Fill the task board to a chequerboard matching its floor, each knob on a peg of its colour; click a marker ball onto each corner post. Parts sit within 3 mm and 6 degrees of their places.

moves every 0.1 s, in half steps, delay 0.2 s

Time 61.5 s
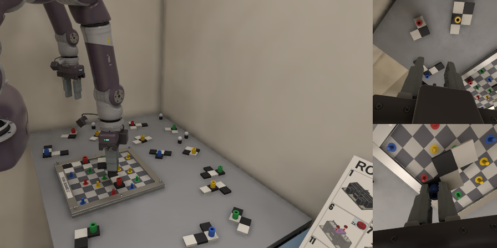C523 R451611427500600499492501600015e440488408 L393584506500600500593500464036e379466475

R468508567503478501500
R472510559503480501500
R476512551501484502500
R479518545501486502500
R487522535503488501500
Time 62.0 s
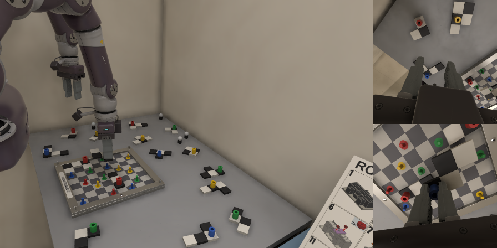C523 R444613444500600499474501597015e434492415 L393584506500600500593500464036e379466475

R492522524503492501500
R496520512e497528502 Le502500503
R498518501
R498514497
R499508498
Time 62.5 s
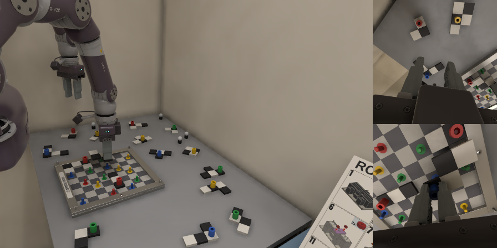C523 R441619451500600499467501594015e431500420 L393584506500600500593500464036e379465476

hold
R499500498
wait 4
R501498497
R501498494
hold
hold
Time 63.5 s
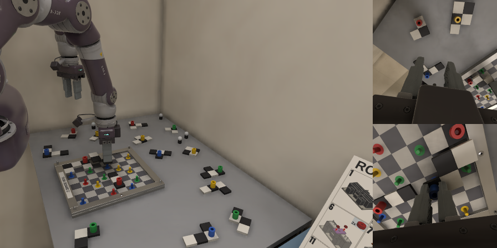C523 R441621451500600499467500594015e431502420 L393584506500600500593500464036e379465476

hold
R500500500
R500502500
R498504501
R498504501
R499506498
